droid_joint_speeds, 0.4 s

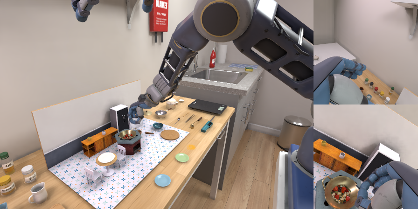R joints -34 52 -46 106 116 34 -72, 790 -73 916, 7 32 -94, 97 -22 0, 0, tips 15 34 90, 16 43 92, 6 37 55, -8 35 48. L joints 20 -31 8 136 -32 10 109, 564 191 1287, 80 -30 -51, -35 -94 0, 81, tips 13 10 103, 18 -89 104, 3 -89 105, -11 -90 102. Torso joints 556. Camera 361 388 1244, 53 -77 -37, -82 -57 1

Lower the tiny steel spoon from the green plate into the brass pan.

[-0.16, 0.15, 0.07, -0.22, -0.16, -0.40, 0.25, 1.00, 0.000, 0.000, 0.000, 0.000, 0.000, 0.000, 0.000, 0.000, 0.000, 0.000, 0.000, 0.000, 0.00, 0.00, 0.00, 0.00, 0.00, 0.00, 0.00, 0.00, 0.000, 0.000, 0.000, 0.000, 0.000, 0.000, 0.000, 0.000, 0.000, 0.000, 0.000, 0.000, 0.000]
